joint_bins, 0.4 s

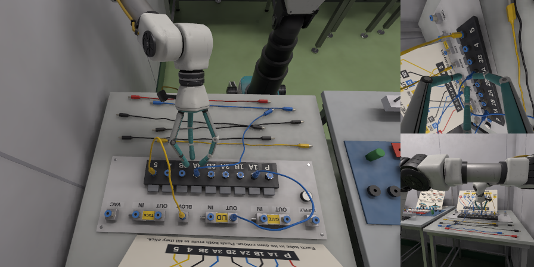R joints 45 87 -43 117 -118 55 90, 576 -400 100, 66 -2 -75, -45 78 -43, 31, tips 0 -22 199, 19 11 199, -19 11 199. Torso joints 305. Base. Camera 762 -381 654, -43 0 -90, 3 100 -1

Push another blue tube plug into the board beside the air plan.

127 135 128 132 131 125 129 44 128 128 128 128 128 128 128 128 128 128 128 128 128
